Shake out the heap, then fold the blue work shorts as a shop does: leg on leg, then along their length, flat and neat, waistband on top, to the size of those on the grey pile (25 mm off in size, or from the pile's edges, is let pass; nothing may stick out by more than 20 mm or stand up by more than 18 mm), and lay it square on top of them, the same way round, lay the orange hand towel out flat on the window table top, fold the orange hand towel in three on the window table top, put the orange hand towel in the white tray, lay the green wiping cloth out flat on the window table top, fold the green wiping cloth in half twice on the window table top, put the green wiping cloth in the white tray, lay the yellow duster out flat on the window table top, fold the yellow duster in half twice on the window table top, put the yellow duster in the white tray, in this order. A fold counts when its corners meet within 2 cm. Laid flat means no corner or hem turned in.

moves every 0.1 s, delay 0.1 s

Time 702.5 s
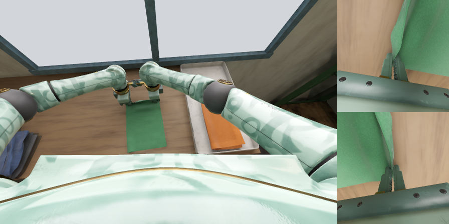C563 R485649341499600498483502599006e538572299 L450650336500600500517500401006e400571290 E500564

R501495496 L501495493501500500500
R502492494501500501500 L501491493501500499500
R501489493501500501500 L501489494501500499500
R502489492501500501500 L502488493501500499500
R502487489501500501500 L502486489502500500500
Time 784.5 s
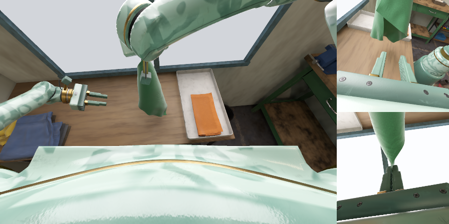C563 R482568345479568570405501470002e563512314 L429628329590542511512500401030e377568260 E500564

R499499498500486500500
R500499499500485501500
R500499499500485501500
R500499499500485500500
R500499498500486500500
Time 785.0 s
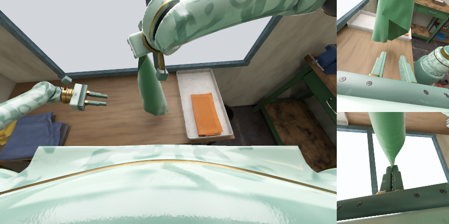C563 R482568345461568562416501446002e574517315 L429628329590542511512500401030e377568261 E500564

R500499497500486500500 L500500499
R500499497500485500500
R500500498500485501500
R499500499500486501500
R498501499500486500500
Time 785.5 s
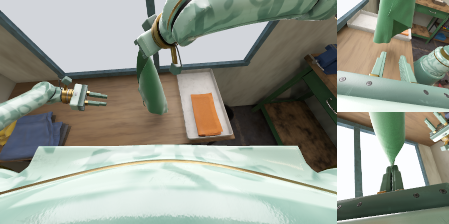C563 R481567344446568550433501426002e583520313 L429628328590542511512500401030e377568260 E500564

R499500499499485499500
R500500498499485500500
R500499498500485500500
R500499498500485500500
R499499499500486500500
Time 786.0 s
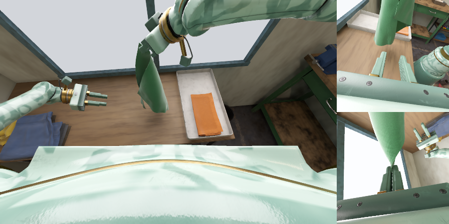C563 R481568343435568533456501410002e588521312 L429628328590542511512500401030e377568260 E500564

R499500499500486500500
R499500499500486500500
R499500498500487500500
R496499495500488501500e500538502
R497499495501489500500e494572500
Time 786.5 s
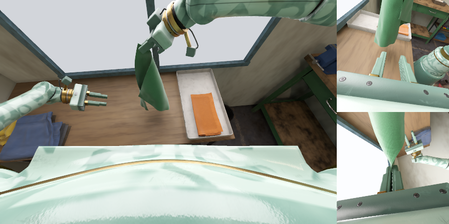C563 R480568342429569515479500402002e589525312 L429628328590542511512500401030e377568260 E500564

R499499498501491500500e483584496
R503501503500494500500e476575491
R504502503e482545492
hold
hold
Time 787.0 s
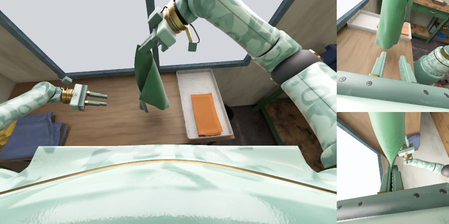C563 R480568342427568505494500400002e582559310 L429628328590542511512500401030e377568260 E500564

hold
hold
hold
hold
hold
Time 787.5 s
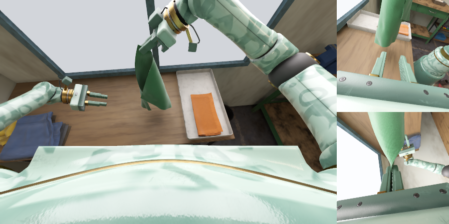C563 R480568342427568505493501400002e581559310 L429628328590542511512500401030e377568260 E500564

hold
hold
hold
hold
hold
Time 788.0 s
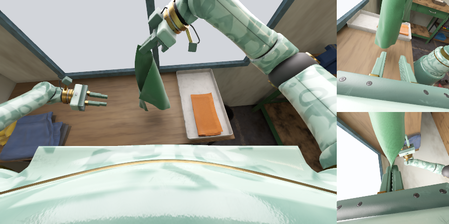C563 R480568342427568505493501400002e581559310 L429628328590542511512500401030e377568260 E500564

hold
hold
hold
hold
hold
